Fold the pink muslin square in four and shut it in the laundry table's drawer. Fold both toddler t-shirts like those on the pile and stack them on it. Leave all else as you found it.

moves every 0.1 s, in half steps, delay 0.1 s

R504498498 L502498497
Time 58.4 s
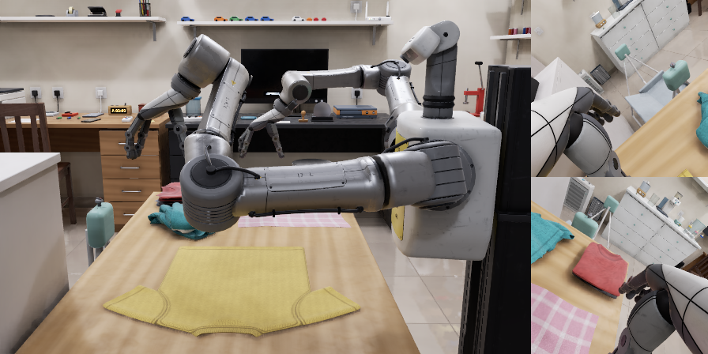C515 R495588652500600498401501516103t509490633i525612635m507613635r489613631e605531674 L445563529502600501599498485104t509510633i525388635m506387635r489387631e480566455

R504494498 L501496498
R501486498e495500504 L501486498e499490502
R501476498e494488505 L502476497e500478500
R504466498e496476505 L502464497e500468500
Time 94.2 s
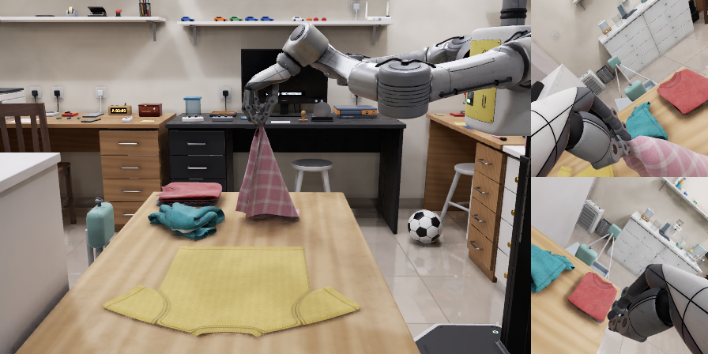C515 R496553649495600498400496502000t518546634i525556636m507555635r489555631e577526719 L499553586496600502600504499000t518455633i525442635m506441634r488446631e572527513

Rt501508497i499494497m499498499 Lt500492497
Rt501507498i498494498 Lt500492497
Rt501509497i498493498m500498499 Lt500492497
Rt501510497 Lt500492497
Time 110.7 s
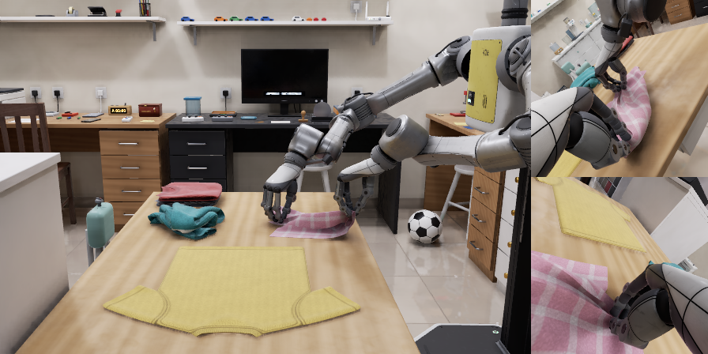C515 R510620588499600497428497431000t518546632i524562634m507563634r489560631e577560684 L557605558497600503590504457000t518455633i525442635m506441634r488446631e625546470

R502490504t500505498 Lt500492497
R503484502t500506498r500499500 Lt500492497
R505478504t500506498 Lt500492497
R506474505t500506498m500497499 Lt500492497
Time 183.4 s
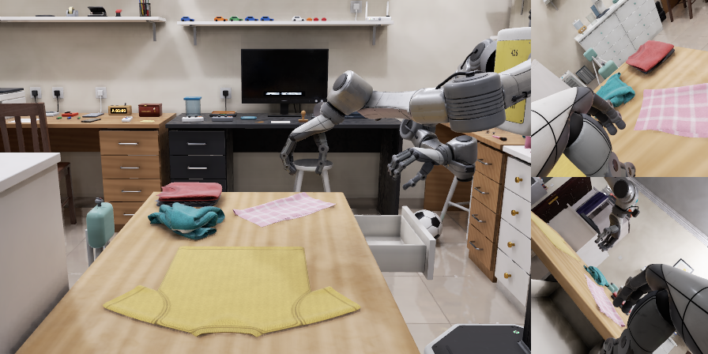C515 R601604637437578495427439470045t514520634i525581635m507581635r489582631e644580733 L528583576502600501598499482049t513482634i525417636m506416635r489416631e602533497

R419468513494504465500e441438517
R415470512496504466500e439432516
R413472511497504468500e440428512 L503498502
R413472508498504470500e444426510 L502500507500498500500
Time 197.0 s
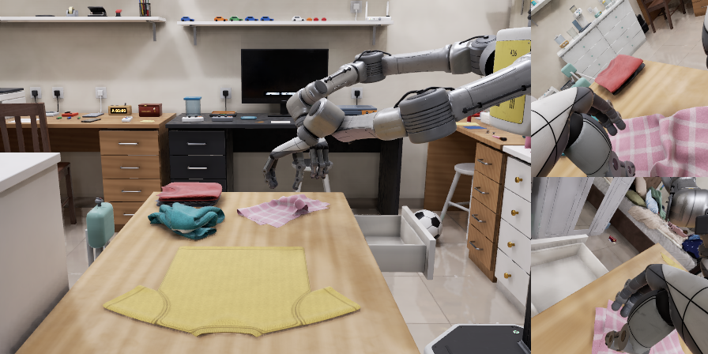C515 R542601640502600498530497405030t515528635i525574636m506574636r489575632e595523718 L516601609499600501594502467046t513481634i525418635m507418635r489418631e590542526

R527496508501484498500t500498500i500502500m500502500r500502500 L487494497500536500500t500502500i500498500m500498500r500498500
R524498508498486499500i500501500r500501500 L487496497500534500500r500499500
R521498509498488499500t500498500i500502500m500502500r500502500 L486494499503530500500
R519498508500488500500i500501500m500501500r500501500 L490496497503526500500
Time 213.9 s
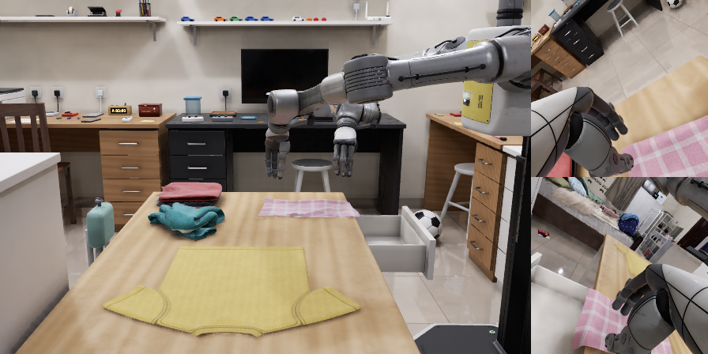C515 R562599636497597477471477407035t514525634i525576635m507577635r489577632e603527750 L512599633498599483517484403028t515472635i525427635m507427635r489426631e560525546

R490496497506538499500t499497500i500504500m500503500r500503500 L537498468515476509500t500502500i500497500m500498500r500498500
R490498497504538501500t500499500i500501500m500501500r500501500 L541498466515474509500i500498500
R490496497504536501500t499496500i500503500m500503500r500503500 L544500466517472511500t500503500i500498500m500498500r500498500
R492496497503536500500t500499500i501500500m500501500r500501500 L546500467519472512500t500501500
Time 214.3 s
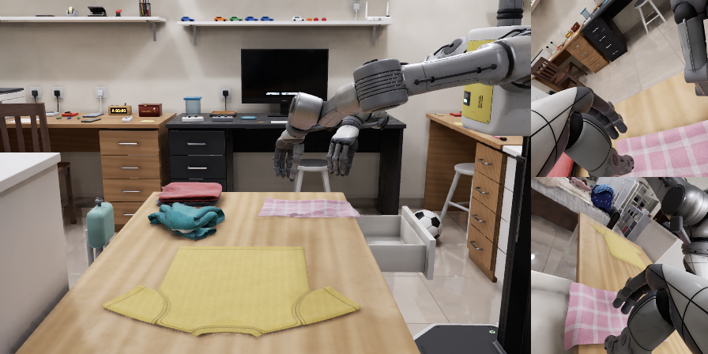C515 R559598636492598482447481418040t514523634i525579635m507579635r489580632e609542750 L520599627492599493535497406033t515474635i525424635m507425635r489424631e564527529

R492496497503534500500t499496500i500503500m500504500r500504500 L545500464517472514500t500503500i500498500m500498500r500497500
R495498496503532500500t500499500i500501500m500500501r500500499 L544502466517470514500t500501500r500499500
R496498495503528502500t499497500i500503500m500503500r500503500 L543502465517470514500t500503500i500498500m500498500r500498500
R496500495503526502500t500499500i500501500m499500500r500500499 L543502465517470514500t500501500
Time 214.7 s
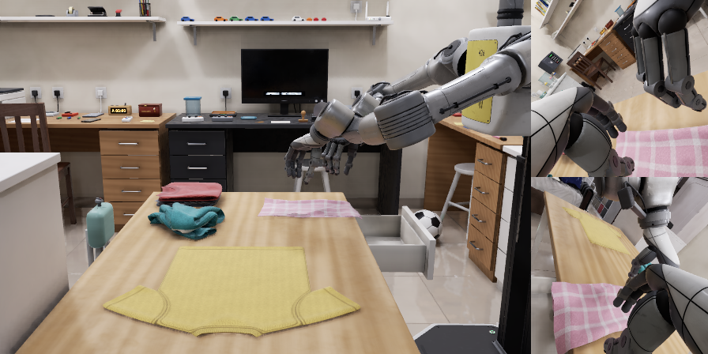C515 R557598637489598486428483433046t514520634i525582635m507582635r489582631e611552747 L529599620483598504554513417037t514476634i525422635m507423635r489422631e574544514

R498500496502524504500t500497500i500503500m500503500r500503500 L544502463516470515500t500503500i500498500m500497500r500498500
R499500494498522506500t500499500i500500501m500501500r500501500 L545502464516468515500t500501500m500498500e565580472
R499498494496520512500t500498500i500502500m500503500r500503500 L546502467517468514500t500503500i500498500m500498500r500498500
R501500493495520516500t500501500i500499500m499500500r500500501 L546502467517470514500t500501500r500499500
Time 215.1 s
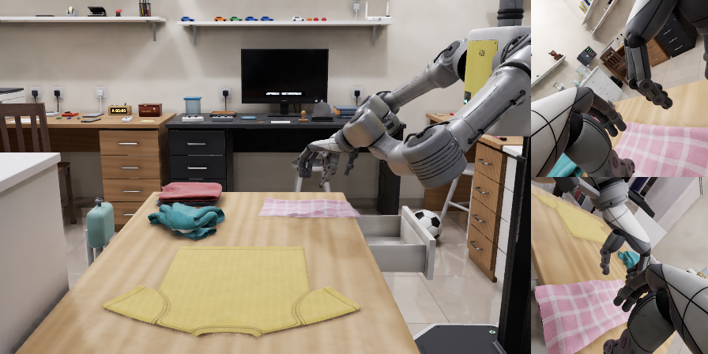C515 R555598637484598487418479446050t513518634i525584636m507584635r489584631e612561743 L539599614471595512569529433042t514478634i525420635m507420635r489420631e587561506

R502502491492522519500t500498500i500502500m500502500r500502500e525556474 L545500464515470514500t500503500i500497500m500498500r500497500
R501502488491522521500t500499500i500501500m500499500r500499500e532560469 L545502464515468514500t500501500i500499500r500499500
R501502488492522524500t500497500i500503500m500502500r500502500e540566465 L543502468515470514500t500503500i500498500m500498500r500497500
R501502488490522525500t500499500i500500499m501500500r501500500e544564463 L542504469515472514500t500500499r500499500
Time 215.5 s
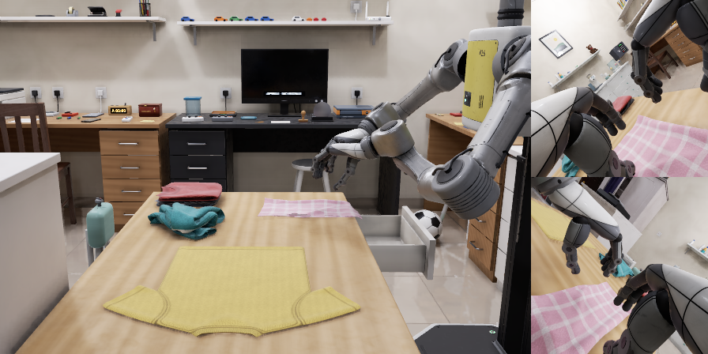C515 R554597636468594485415465462052t513517634i525585636m506585635r489585631e617573738 L548599607459590516577544454046t514480634i525418635m507418635r489418631e603576503

R503504490490520525500t500498500i500502500m500503500r500503500e543558465 L538504471511474511500t500503500i500497500m500498500r500497500
R503504490492518524500t500501500i499500500m500501500r500501500 L534504473510476510500t500501500i500499500r500499500
R502504491492514519500t500497500i500503500m500503500r500503500 L527502478508480509500t499504500i500497500m500497500r500497500
R501502493493512515500m500502500r500502500 L522502482508484506500t499505500i500495500m500495500r500495500
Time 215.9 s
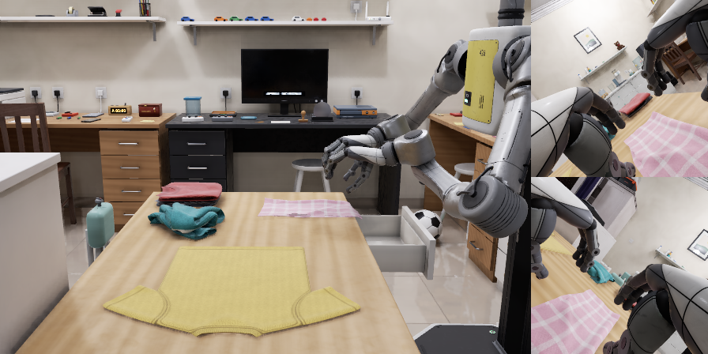C515 R554597634451586485418448477055t513515634i524587635m506587635r489587631e626585730 L556599601449584517580554473050t513482634i525416635m507416635r489415631e618587503

R502500494497508510500 L513502487505490504500
Rt500499500
R501500498
hold
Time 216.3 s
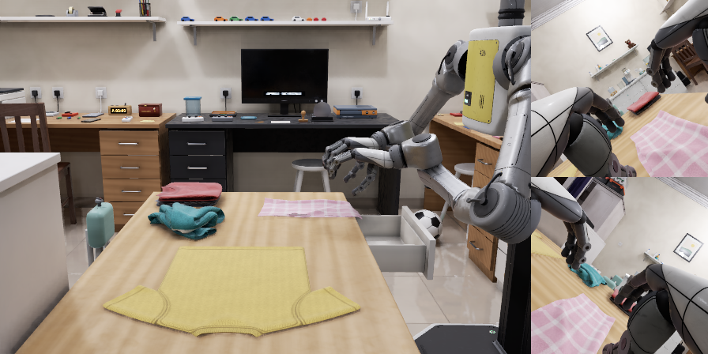C515 R554597633445582486420443482059t512513634i525589635m507589635r489589631e630590727 L558599599446583516580556479059t512487634i525411635m507411635r489411631e624590503

hold
hold
hold
L502500501
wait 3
B495500500
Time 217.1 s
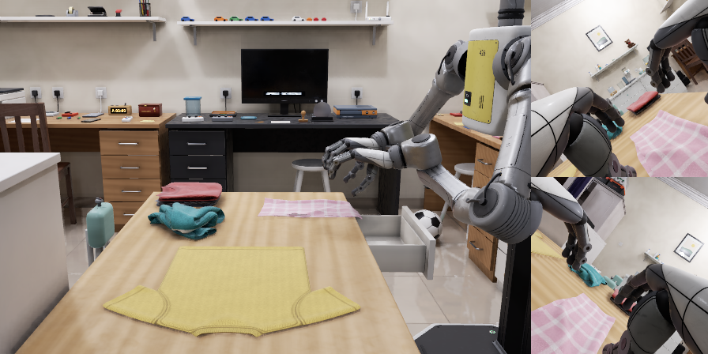C515 R554597633445582486420443482059t512513634i525589635m507589635r489589631e630590727 L558599600446583516580556479059t512487634i525411635m507411635r489410631e624590504

B482499500
B466499500
R511494499499500502500 L510494500 B457499501
R510494500 B458498501
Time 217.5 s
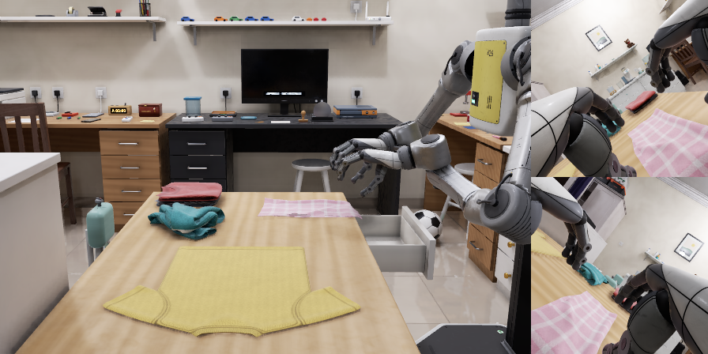C515 R563597633445582485420443482059t512513634i525589635m507589635r489589631e638590727 L567600600446583516580556479059t512487634i525411635m507411635r489410631e631590504

B467498500
B483500500
hold
hold
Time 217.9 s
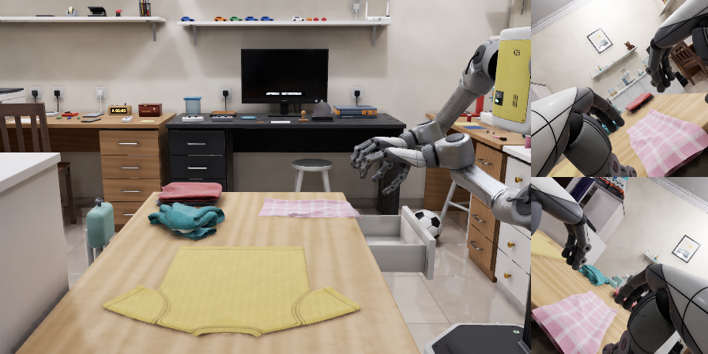C515 R575597634445582485420443482059t512513634i525589635m507589635r489589631e651590727 L579599600446582516580557479059t512487634i525411635m507411635r489410631e645590504

hold
hold
hold
hold
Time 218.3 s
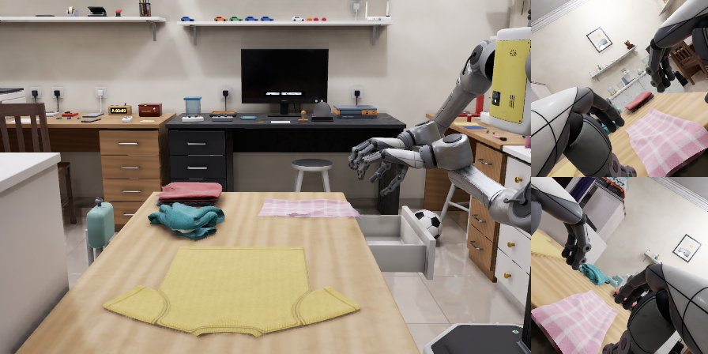C515 R574597633445582485420443482059t512513634i525589635m507589635r489589631e651590727 L578599600446583516580556479059t512487634i525411635m507411635r489410631e645590504

hold
hold
hold
hold
R500510500499500504500 L499510502500500503500
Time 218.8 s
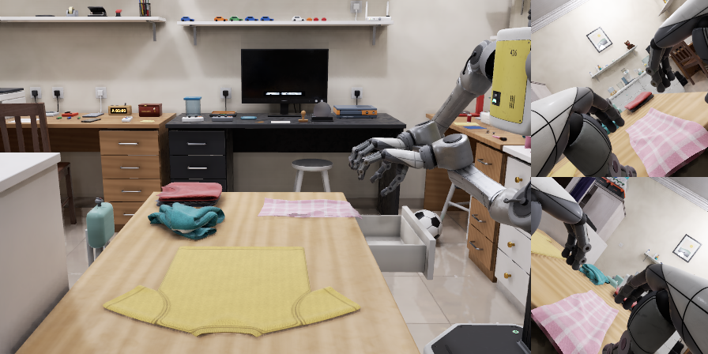C515 R574597633445582485420443482059t512513634i525589635m507589635r489589631e651590727 L578599599446583516580556479059t512487634i525411635m507411635r489410631e645590504

R497522498498500506500t500499500i500501500m500501500r500501500 L496522505502500507500t500501500
R495532496498500509500 L494532508503500510500
R494536495497500513500m500501500r500501500 L493538509503500512500i500499500m500499500r500499500
R494542495496500515500i500501500m500501500r500501500e521510496 L493542509503500512500e515510507
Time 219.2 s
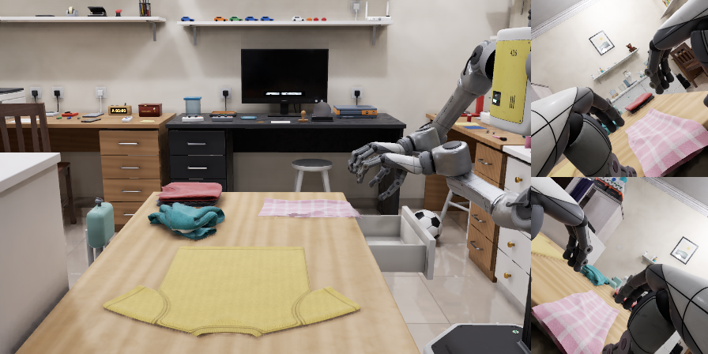C515 R573601633442580484422440482061t512512634i525589635m507589635r489590631e654591726 L577603601443580517578560480060t512487634i525411635m507411635r489410631e647592504

R494546495497500513500t500499500i500501500m500501500r500501500 L493544509505500514500t500501500e511510509
R491546495496500512500 L491544511505500514500
R488546496496500512500t500499500i500501500m500501500r500501500 L490544510503500512500
R488544496496498512500t500499500 L488542509501500511500
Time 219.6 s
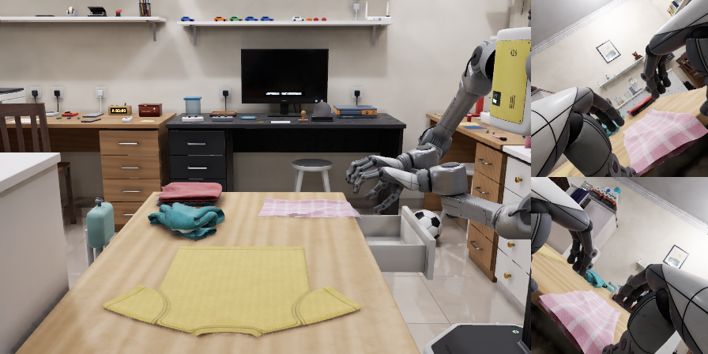C515 R571610632434573483428432484062t512512634i525590635m507590635r489591631e658594725 L574613603435574518571568482061t512488634i525410635m507410635r489410631e650595507

R489540494497498510500t500499500i500501500m500501500r500501500 L488538509503502510500t500501500i500499500m499499500r500499500
R488534496499500507500t500499500 L488532506502502507500
R486528499499500504500 L484528501502500504500m500499500
R483522499e484498495 L480524500e484498508
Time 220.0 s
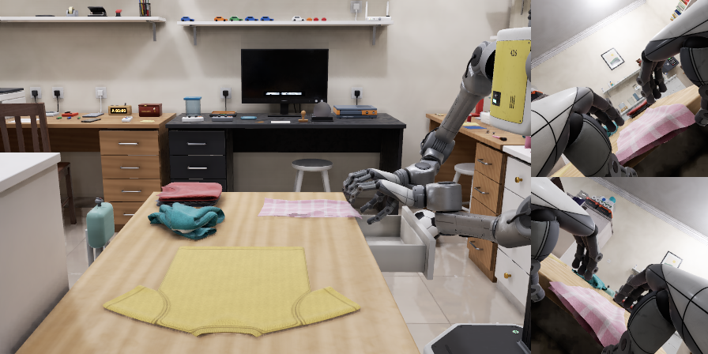C515 R568619631429568482434426485064t512511634i525591635m507591635r489592631e659596722 L571621605430569519566573482063t512489634i525410635m506410635r489409631e651597509

R480518500e479496494 L479518501
R477512500 L477512500
R476512502 L477508500
R476514504 L476506502
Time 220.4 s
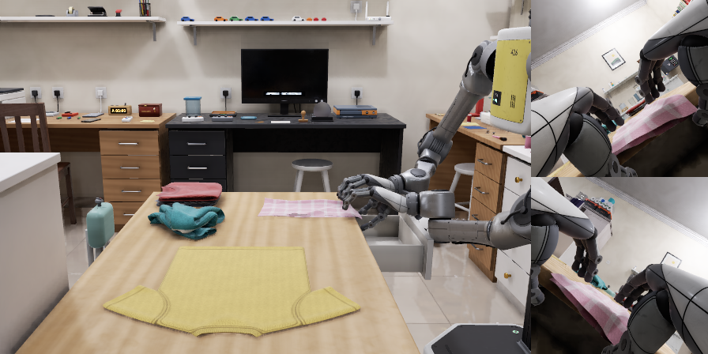C515 R564622630428567481435425485064t512510634i525591635m507591635r489592631e656596720 L567625605429568520566574483063t512489634i525409635m507409635r489409631e648596511

R478510506 L476504502
R482506506 L480500502
R489500504t500502500i500498500m500498500r500498500 L488498503t500499500i500502500m500502500r500502500
Rm500499500r500497500 L497496500i500501500m500501500r500503500
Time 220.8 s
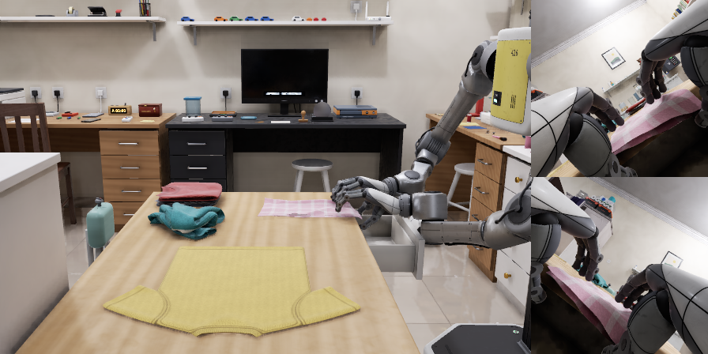C515 R559624630428567481434426485064t512510634i525591635m507591635r489592631e654596719 L562627605429568520566573483063t512489634i525409635m507409635r489409631e646596512

R503496502t500507500i500496500m500498500r500494500 L503494500t500494500i500503500m500502500r500506500
R506494502t500502500m500498500r500498500 L507494498t500498500m500503500r500502500
R507494501t501504500i500495500m500495500r500496500 L510494497t501496500i500505500m500505500r500504500
R509494502t501504500i500495500m500495500r500495500 L510494497t500501500i500505500m500505500r500505500
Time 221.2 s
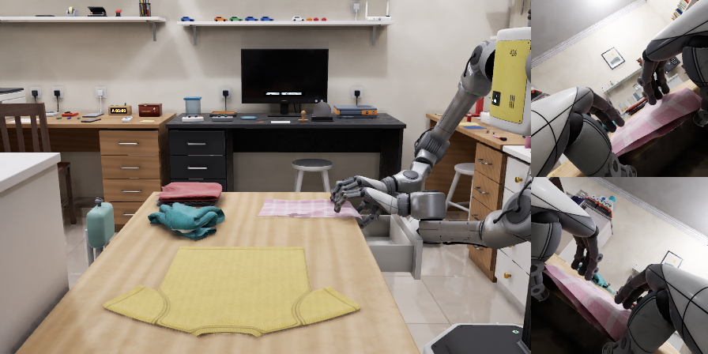C515 R559624631428567481434426485057t513515634i525588635m507589635r489587631e654596719 L561626605429568520566573483058t513486634i525412635m507412635r489413631e646596512

R509494502t501505500i500495500m500494500 L507494498i500505500m500505500
R509494502i500495500m500495500r500495500 L507494498i500505500m500505500r500505500
R507492501t500499500i500494500m500494500r500495500 L507494498i500506500m500506500r500505500
R507490501m500495500r500495500 L508494499i500505500m500505500r500505500
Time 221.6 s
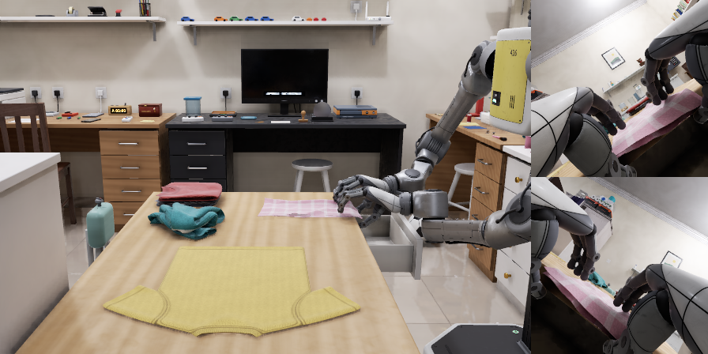C515 R561623631428567481434426485048t513518634i525582635m506583635r489582631e655596720 L563625604429568519566573483052t512486634i525418635m507418635r489419631e647596511

R507492501i500495500m500494500r500494500 L508492499i500506500m500506500r500506500
R507494501t500499500i500496500m500493500r500495500 L508494499i500505500m500505500r500505500
R506494502i500495500r500494500 L508494499i500506500m500506500r500506500
R506494502i500493500m500495500r500495500 L508496499i500505500m500505500r500505500
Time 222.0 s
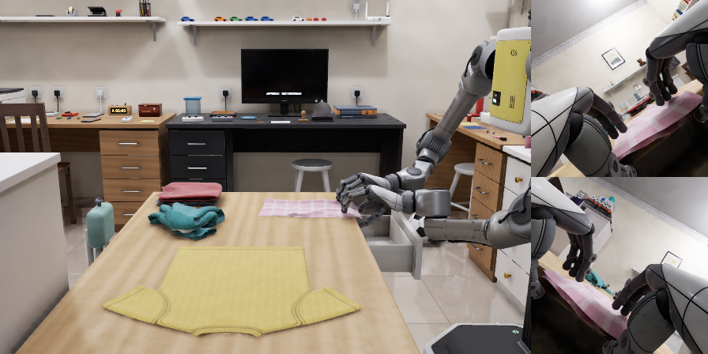C515 R562621632428567481434426485042t513516634i525575635m506575635r489575631e656595721 L564624604429568520566573483045t512486634i525425635m507425635r489426631e648596511

R507496501i500491500m500494500r500494500 L507496498i500506500m500506500r500506500
R507498501i500490500m500492500r500495500 Li500505500m500505500r500505500
R507498501i500495500m500495500r500495500 L504498498i500505500m500506500r500505500
Ri500496500m500495500r500495500 L504498498i500505500m500506500r500505500
